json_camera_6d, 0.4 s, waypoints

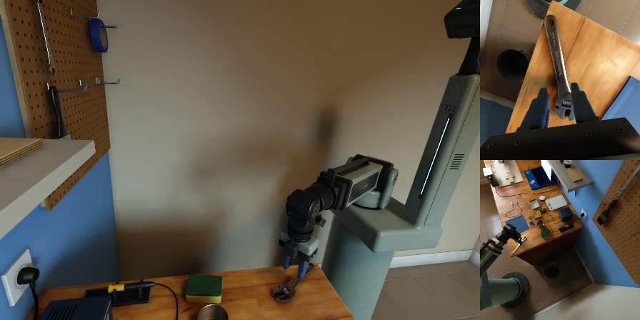R 159 315 708, -2 92 39, 72 28 -63, 37. Camera 577, 8 -94 -33
{"arm": {"position": [0.159, 0.315, 0.708], "rotation": [0.691, -0.272, 0.669, 0.722, 0.282, -0.631], "gripper": 0.037}}

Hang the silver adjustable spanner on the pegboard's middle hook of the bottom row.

{"arm": {"position": [0.166, 0.358, 0.728], "rotation": [0.687, -0.280, 0.670, 0.726, 0.279, -0.628], "gripper": 0.037}}
